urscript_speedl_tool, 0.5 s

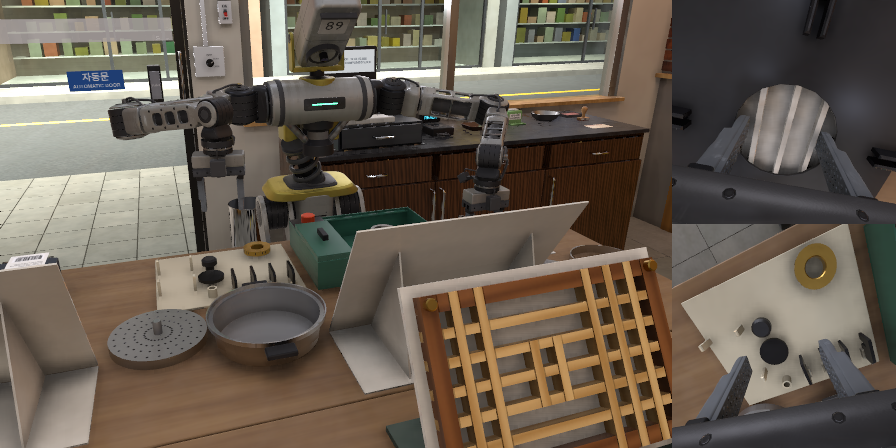R -260 406 1172, 0 100 0, 99 0 13, 70. L 383 550 1343, 0 100 0, 95 0 31, 69. Base. Camera 564, 0 36 93, 100 1 0

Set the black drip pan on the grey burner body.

speedl(in_tool([0.000, 0.000, 0.000, 0.00, 0.00, 0.00]), a=5) # right
rq_move(92) # right
speedl(in_tool([0.000, 0.000, 0.010, 0.00, 0.00, 0.00]), a=5) # left
rq_move(94) # left
set_base([0.000, 0.000, 0.000])
